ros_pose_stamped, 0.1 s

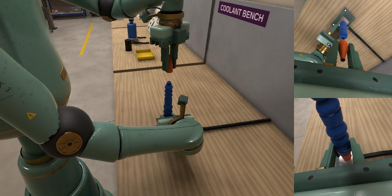R 453 -28 953, 6 91 -42, 100 -6 0, 31. L 452 -27 1157, 0 0 -100, 90 44 0, 21. Base. Camera 272 -537 1388, 17 82 -54, 97 -22 -3
right_pose: {position: {x: 0.4534, y: -0.0283, z: 0.9534}, orientation: {x: -0.613, y: -0.577, z: -0.394, w: 0.369}}
right_gripper: {position: 0.0312}
left_pose: {position: {x: 0.4521, y: -0.0269, z: 1.1565}, orientation: {x: 0.529, y: 0.849, z: 0.001, w: 0.002}}
left_gripper: {position: 0.0209}
base: {forward: 0.0000, left: 0.0000, turn_left: 0.000}

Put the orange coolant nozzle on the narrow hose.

right_pose: {position: {x: 0.4536, y: -0.0273, z: 0.9482}, orientation: {x: -0.615, y: -0.579, z: -0.391, w: 0.366}}
right_gripper: {position: 0.0214}
left_pose: {position: {x: 0.4538, y: -0.0265, z: 1.1556}, orientation: {x: 0.528, y: 0.849, z: 0.001, w: 0.002}}
left_gripper: {position: 0.0000}
base: {forward: 0.0002, left: 0.0000, turn_left: 0.000}
